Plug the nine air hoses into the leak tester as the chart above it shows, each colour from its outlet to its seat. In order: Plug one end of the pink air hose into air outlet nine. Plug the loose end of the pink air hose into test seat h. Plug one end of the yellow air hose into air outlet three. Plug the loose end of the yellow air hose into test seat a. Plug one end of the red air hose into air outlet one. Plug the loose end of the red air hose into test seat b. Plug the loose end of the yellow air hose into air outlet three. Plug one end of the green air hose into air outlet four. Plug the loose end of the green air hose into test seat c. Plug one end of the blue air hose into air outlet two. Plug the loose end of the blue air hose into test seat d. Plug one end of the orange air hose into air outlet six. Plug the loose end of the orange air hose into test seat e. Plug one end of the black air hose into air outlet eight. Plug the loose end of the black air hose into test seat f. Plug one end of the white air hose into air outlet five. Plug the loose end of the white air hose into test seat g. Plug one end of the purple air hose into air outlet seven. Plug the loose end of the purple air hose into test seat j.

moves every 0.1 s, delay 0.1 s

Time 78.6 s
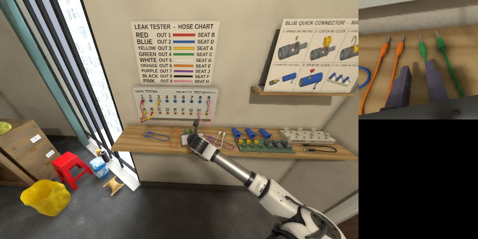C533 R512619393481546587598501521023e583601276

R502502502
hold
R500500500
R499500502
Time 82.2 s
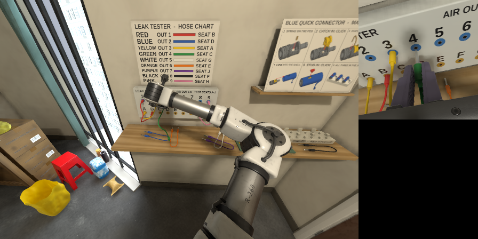C533 R480568402503550587600500496012e557558312

R501510512
hold
hold
hold
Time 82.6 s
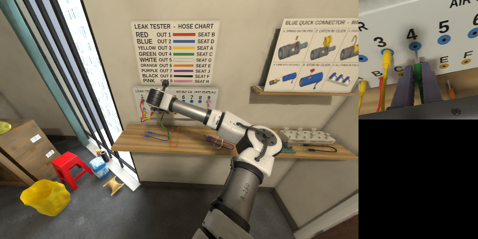C533 R480574407503550587600500496012e556561314

R499500501
R498500503501501500500
R499500505
R500500508
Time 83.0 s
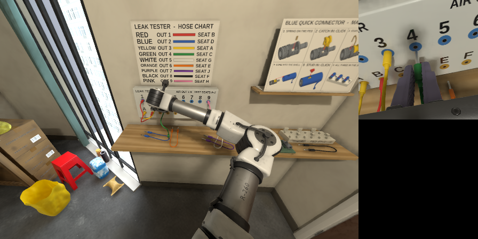C533 R480574408503550587600500496012e555561314

R501500511
R501500512
R500499515
R500499517
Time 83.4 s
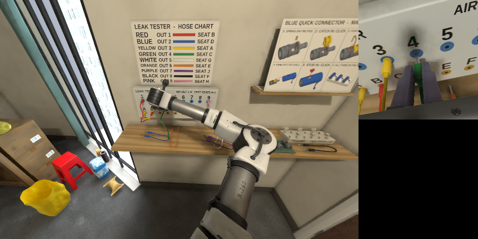C533 R480574412504549587600500495012e554562316

R500499517
R501499516
R500499513
hold
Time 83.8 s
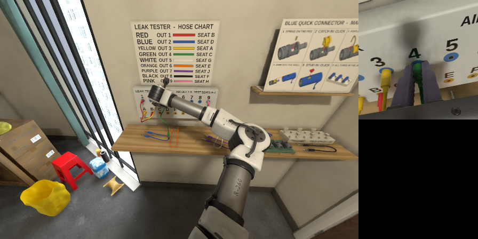C533 R480574417504551586600500495012e551562318

hold
R500499507502499501515
R500499504502499501505
R500500501502500500515
